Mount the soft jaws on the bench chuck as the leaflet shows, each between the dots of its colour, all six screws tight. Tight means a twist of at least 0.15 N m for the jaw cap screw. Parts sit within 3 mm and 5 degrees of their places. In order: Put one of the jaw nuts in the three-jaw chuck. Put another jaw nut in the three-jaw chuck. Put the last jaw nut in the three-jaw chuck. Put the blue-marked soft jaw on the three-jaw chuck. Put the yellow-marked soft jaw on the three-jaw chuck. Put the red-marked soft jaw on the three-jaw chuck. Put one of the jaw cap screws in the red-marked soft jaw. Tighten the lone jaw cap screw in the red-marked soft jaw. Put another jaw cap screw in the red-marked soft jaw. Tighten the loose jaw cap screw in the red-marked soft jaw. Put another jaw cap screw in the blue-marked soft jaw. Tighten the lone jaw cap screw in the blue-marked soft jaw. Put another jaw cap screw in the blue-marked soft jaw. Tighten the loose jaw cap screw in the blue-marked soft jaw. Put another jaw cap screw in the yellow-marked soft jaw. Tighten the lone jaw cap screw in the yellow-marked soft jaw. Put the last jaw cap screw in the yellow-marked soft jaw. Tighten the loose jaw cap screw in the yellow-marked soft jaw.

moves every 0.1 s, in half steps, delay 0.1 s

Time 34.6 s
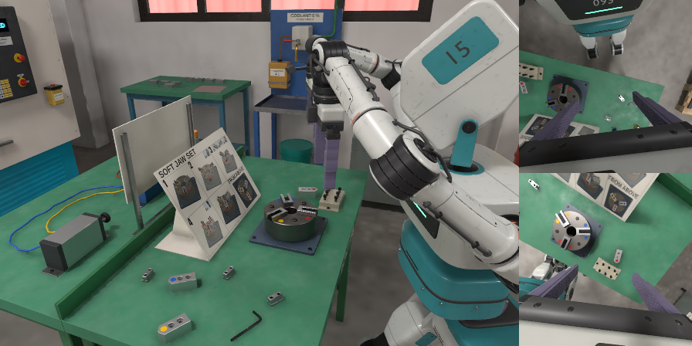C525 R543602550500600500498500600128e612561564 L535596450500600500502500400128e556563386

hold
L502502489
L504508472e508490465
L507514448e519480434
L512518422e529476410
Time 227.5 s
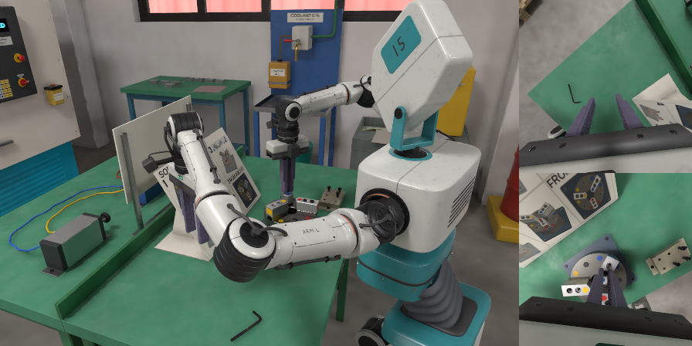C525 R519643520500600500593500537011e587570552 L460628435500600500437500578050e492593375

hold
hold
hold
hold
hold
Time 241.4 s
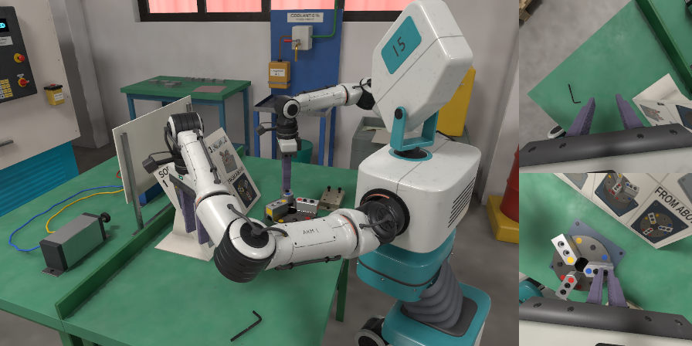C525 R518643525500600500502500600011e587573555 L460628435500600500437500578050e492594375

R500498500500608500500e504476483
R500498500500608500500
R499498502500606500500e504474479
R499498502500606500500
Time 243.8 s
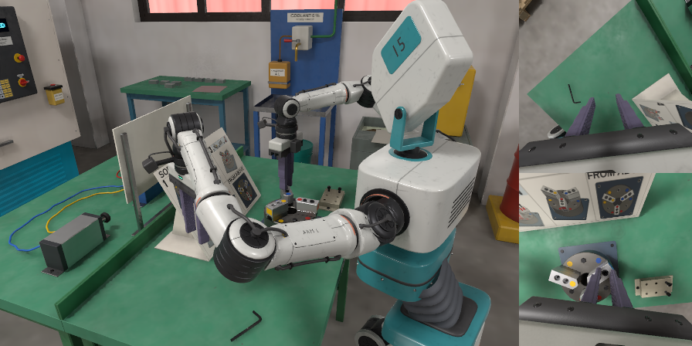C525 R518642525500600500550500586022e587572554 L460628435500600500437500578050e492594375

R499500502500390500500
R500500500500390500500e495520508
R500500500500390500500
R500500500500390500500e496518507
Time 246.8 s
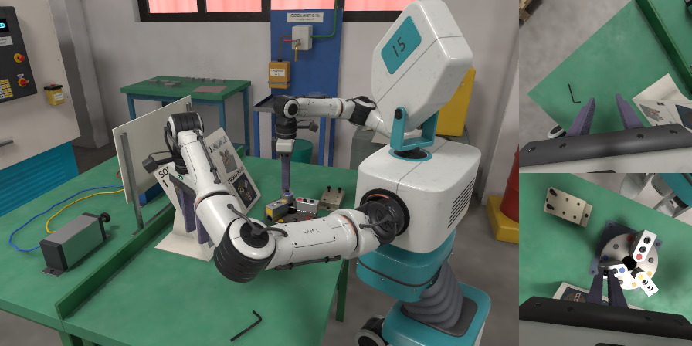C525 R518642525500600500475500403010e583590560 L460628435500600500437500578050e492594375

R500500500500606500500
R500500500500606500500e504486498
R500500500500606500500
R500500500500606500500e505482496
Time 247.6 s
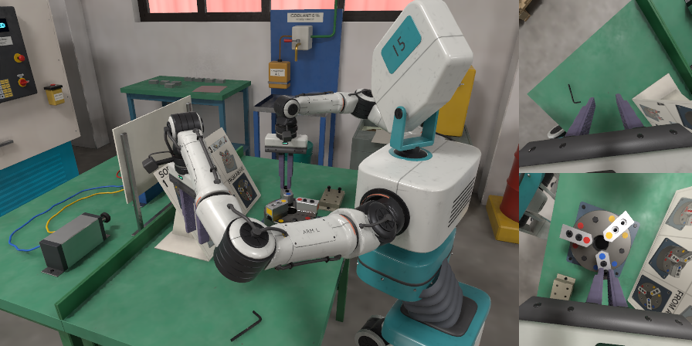C525 R518642525500600500404500528010e585583559 L460628435500600500437500578050e492594375

R500498500501606498500
R500498500500606500500e505478492
R500498500500608500500
R500498500500608500500
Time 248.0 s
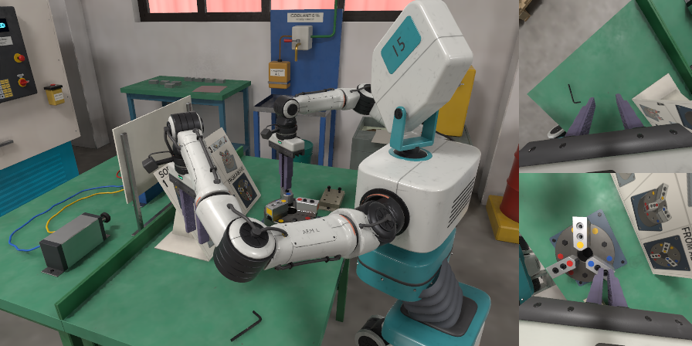C525 R518643525500600500454500589010e586579557 L460628435500600500437500578050e492594375

R500498500500606500500e505478489
R500498500500606500500
R500498500500606500500e504476486
R500498500500606500500
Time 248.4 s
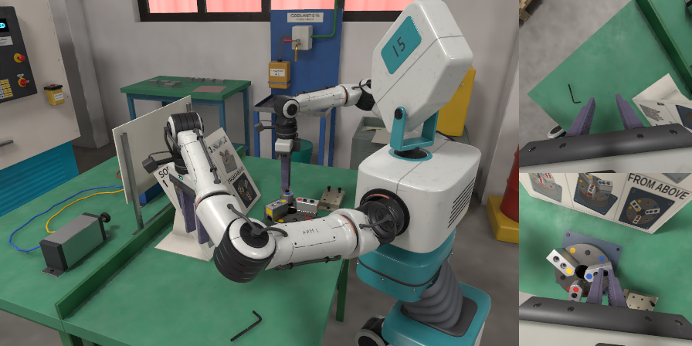C525 R518643525500600500533500595010e587574555 L460628435500600500437500578050e492594375

R500498500500606500500e505474484
R500498500500606500500
R500498500500606500500
R500498500500606500500e504474479
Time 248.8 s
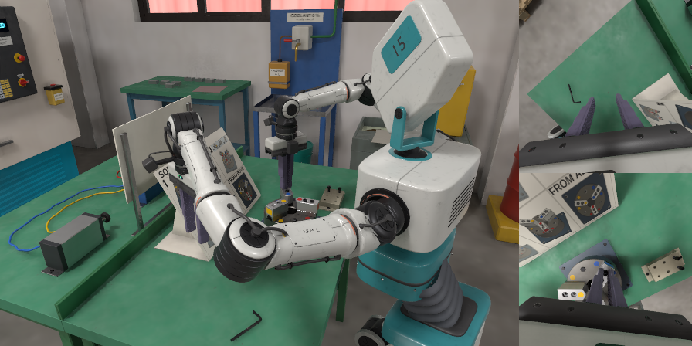C525 R518643525500600500591500542010e588569552 L460628435500600500437500578050e492593375

R500498500500606500500
R500498500501606498500
R500498500501600498514e502476475
R500498500500562500512
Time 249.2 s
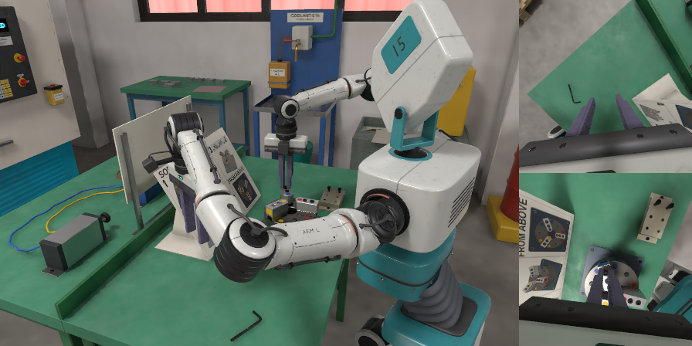C525 R518643525501600500594499465010e588564548 L460628435500600500437500578050e492594375

R500498500500522500500
hold
R500500500502492501500
R500500500502452501500
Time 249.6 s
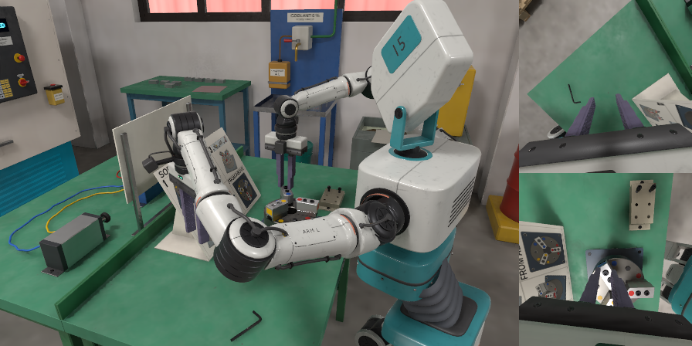C525 R518642525500600500586500448023e589562546 L460628435500600500437500578050e492593375

R500500500500412500500e499520521
R502502501498394499500
R500500500500390500500e496524521
R500500500500390500500
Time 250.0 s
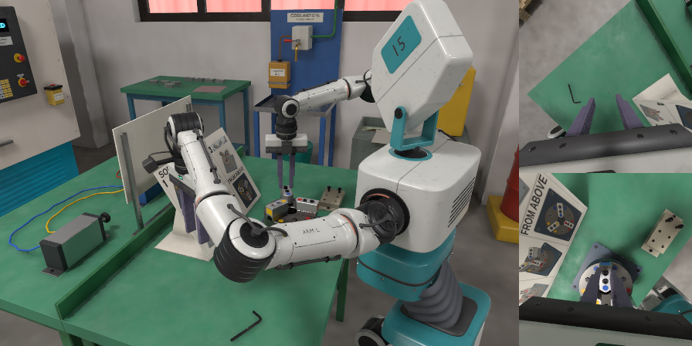C525 R518642525500600500599500510022e588566550 L460628435500600500437500578050e492594375

R500500500500390500500e495524516
R500502500500390500500
R500500500500390500500e494522513
R500500500500390500500
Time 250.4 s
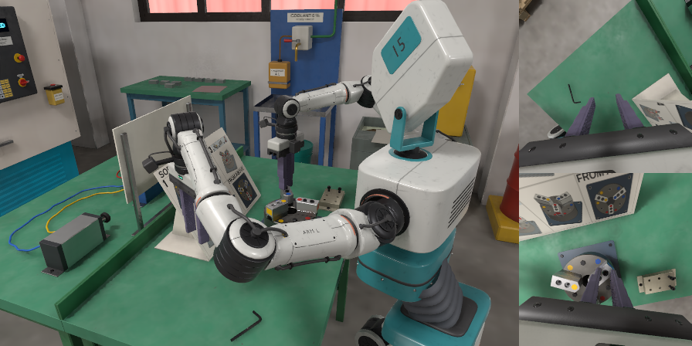C525 R518642525500600500559500581022e588571553 L460628435500600500437500578050e492594375

R500500500500390500500
R500502500500390500500e494520510
R500500500500390500500
R500500500502390501500
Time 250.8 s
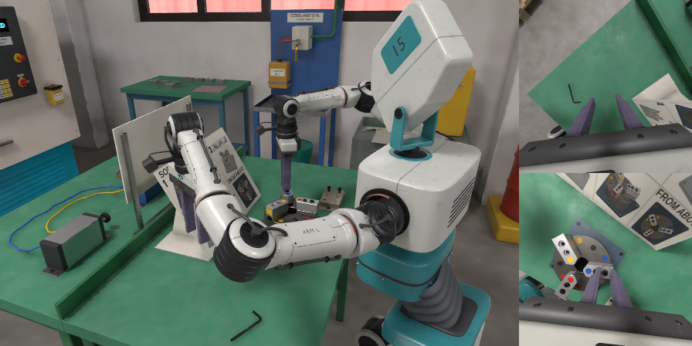C525 R518642525500600499470500595022e586577557 L460628435500600500437500578050e492593375

R500502500502390501500e494518506
R500500500501390498500
R500498500500390500500
R500500500500390500500e496518507
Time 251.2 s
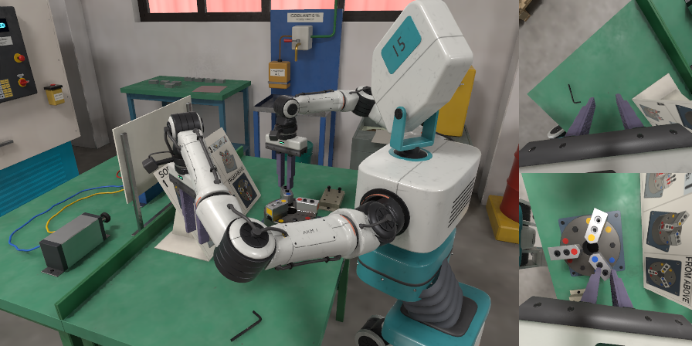C525 R518642525500600500414500551022e585581558 L460628435500600500437500578050e492594375

R500500500500390500500
R500500500500390500500e496512502
R500502500500390500500
R500500500500390500500
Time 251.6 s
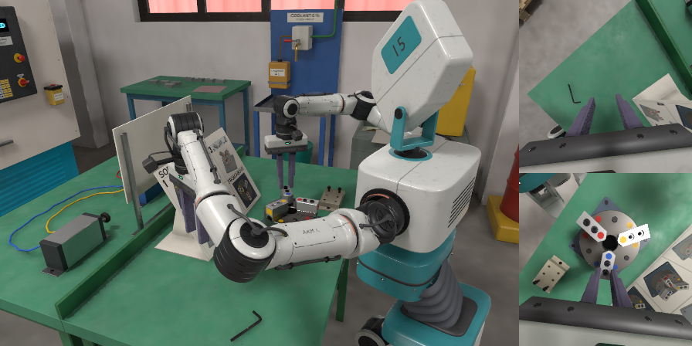C525 R518642525500600500404500471022e584585559 L460628435500600500437500578050e492594375

R500500500500390500500e496512502
R500500500500390500500
R500500500500392500500
R500500500500410500500e499508502
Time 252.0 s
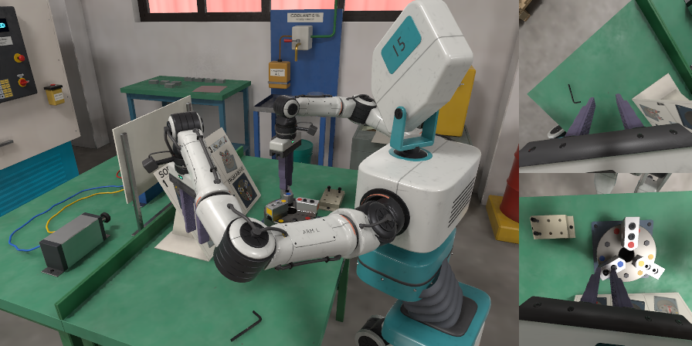C525 R518642525500600500467500406022e583589560 L460628435500600500437500578050e492594375

R500500500500434500500
R500500500500464500500
R500502500500488500500
hold
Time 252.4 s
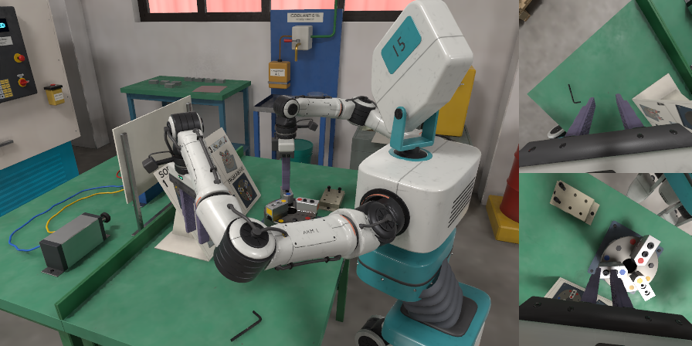C525 R518642525500600500498500400022e582590560 L460628435500600500437500578050e492594375

R500500500500500500477
hold
hold
hold
hold
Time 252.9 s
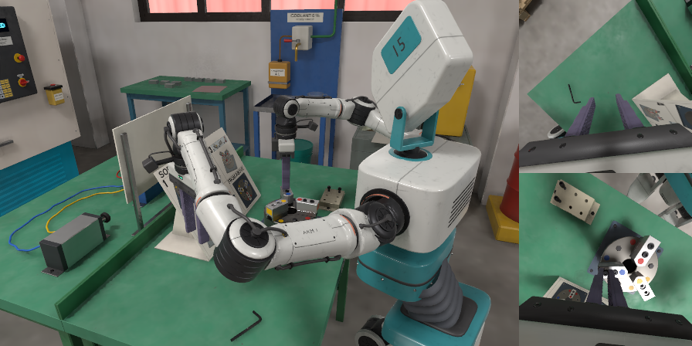C525 R518642525500600501498501400011e582590560 L460628435500600500437500578050e492594375

hold
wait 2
R500500500500546500500
R500500500500590500500e506486499
R500500500500606500500
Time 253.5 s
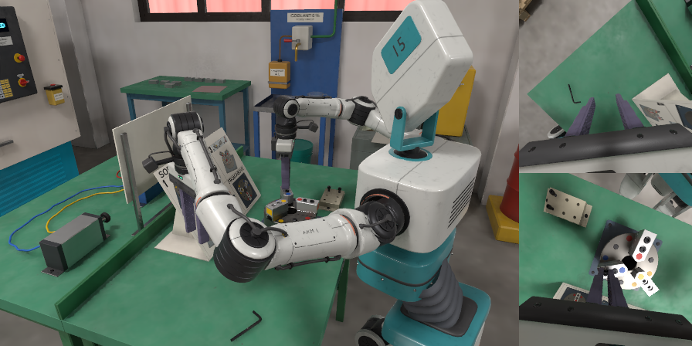C525 R518642525500600500475500403010e582590560 L460628435500600500437500578050e492594375

R500500500500606500500
R500500500500606500500e506486499
R500500500502608501500
R500500500502608501500
